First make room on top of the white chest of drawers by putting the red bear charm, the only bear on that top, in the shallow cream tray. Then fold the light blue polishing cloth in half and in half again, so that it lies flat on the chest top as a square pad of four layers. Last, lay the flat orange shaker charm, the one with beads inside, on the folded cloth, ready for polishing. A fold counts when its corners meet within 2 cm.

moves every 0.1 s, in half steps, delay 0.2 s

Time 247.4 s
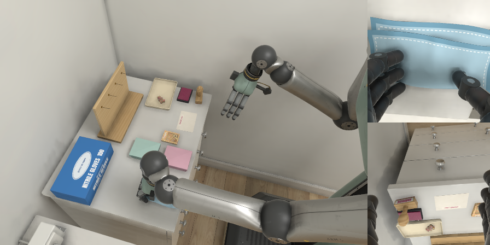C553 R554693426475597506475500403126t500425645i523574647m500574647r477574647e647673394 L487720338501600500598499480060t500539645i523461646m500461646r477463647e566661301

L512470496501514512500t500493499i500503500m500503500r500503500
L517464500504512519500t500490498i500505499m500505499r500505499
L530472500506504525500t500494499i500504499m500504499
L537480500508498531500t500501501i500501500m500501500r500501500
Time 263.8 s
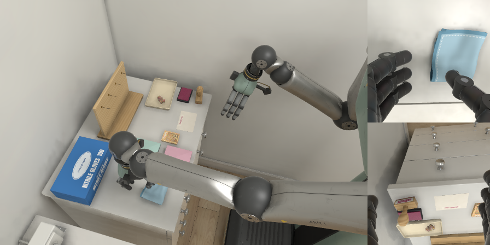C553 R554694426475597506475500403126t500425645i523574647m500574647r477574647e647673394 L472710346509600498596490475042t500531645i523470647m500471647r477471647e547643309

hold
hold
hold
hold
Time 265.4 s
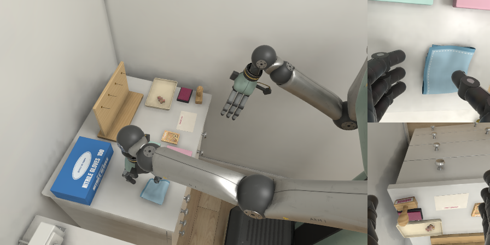C553 R554693425475597506475500403126t500425645i523574647m500574647r477574647e647673394 L477711351510600498596490475058t500539645i523463647m500463647r477463647e551646311

L527508510t500505500i500495500m500496500r500495500
L526510508t500502500i500499500m500499500r500499500
L522514506t500505500i500496500m500496500r500496500
L516520501t500502500i500499500m500498500r500499500
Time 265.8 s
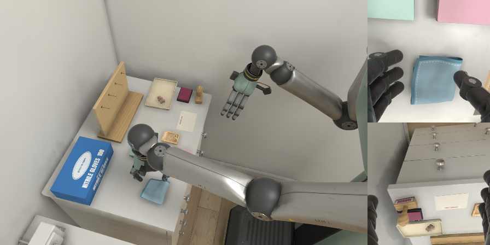C553 R554693425475597506475500403126t500425645i523574647m500574647r477574647e647673394 L483713353508600498596492474064t500541645i523460647m500460647r477460647e557651312

L510524497t500505500i500495500m500495500r500495500
L506524495t500507500i500493500m500493500r500493500
L505512496t500510500i500490500m500490500r500490500
Lt500509500i500491500m500491500r500491500
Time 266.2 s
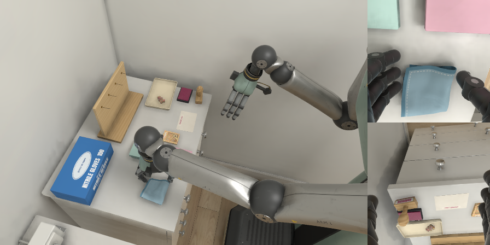C553 R554693426475597506475500403126t500425645i523574647m500574647r477574647e647673394 L486717354508600498596491474070t500545645i523457647m500457647r477457647e559653311

L502498499
hold
L500498497501500502500t500501499i500500499m500500499r500500499
L497496490509500498500m500500499r500500499
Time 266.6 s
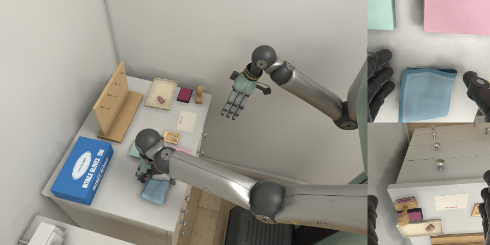C553 R554693426475597506475500403126t500425645i523574647m500574647r477574647e647673394 L487719354508600498596491474089t500554645i523447647m500447647r477447647e559653311

L496494478514500495500m500501500
L497492472518500494500
L497492472518500494500
L496494475517502492500
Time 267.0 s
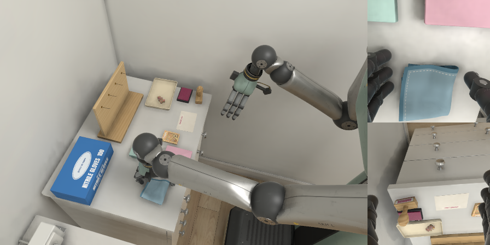C553 R554693426475597506475500403126t500425645i523574647m500574647r477574647e647673394 L486718352510599504596491474090t500555645i523447646m500447646r477447646e560654310

L497496480514502495500
L503496488509500498500
L508498494
L511498502
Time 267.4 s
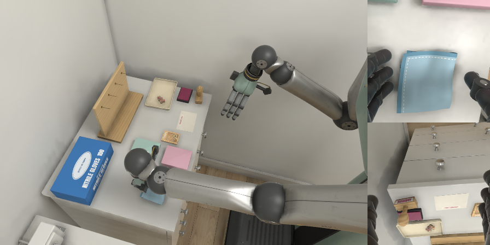C553 R554693425475597506475500403126t500425645i523574647m500574647r477574647e647673394 L485717347515598516595490472090t500555645i523447646m500447646r477447646e561655310

L511498504
L510500507
L509500506
hold
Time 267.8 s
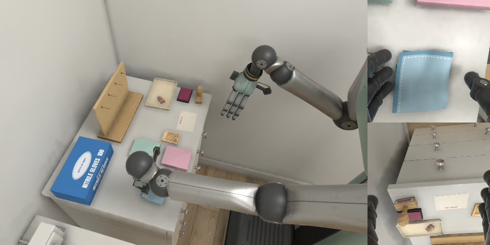C553 R554693425475597506475500403126t500425645i523574647m500574647r477574647e647673394 L486717347515597518596491472090t500555645i523447646m500447646r477447646e563656311

hold
hold
L492494496499500498500
L484492492
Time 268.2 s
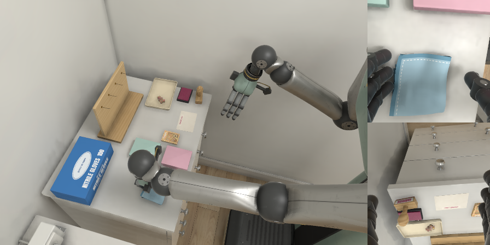C553 R554693425475597506475500403126t500425645i523574647m500574647r477574647e647673394 L487718348515597518596491472090t500555645i523447646m500447646r477447646e564656311

L484490485498502491500
L488490477496504485500
L489488476496504485500
L495488476496502485500
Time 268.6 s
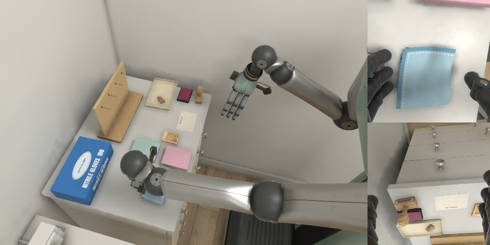C553 R554693425475597506475500403126t500425645i523574647m500574647r477574647e647673394 L484716345520597516595485471090t500555645i523447646m500447646r477447646e559653311

L501490484
L508494494
L514498502
L513498508
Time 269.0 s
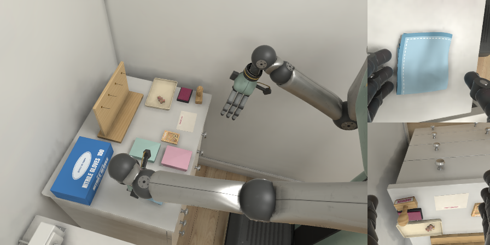C553 R554693425475597506475500403126t500425645i523574647m500574647r477574647e647673394 L483714341528595514593477470090t500555645i523447646m500447646r477447646e553648310

L512500509
L509500508
L505500506
hold
